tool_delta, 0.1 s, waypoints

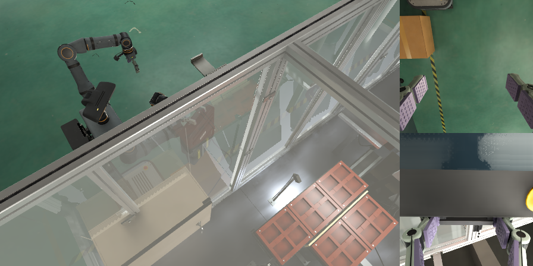R -18 911 607, 83 -22 -51, 53 4 85, 67. L -456 1255 1226, 0 100 0, -59 0 81, 106. Camera 2480, -1 87 50, 100 1 0

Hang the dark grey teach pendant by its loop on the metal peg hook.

R452436528531499493490 L501501501500500500500
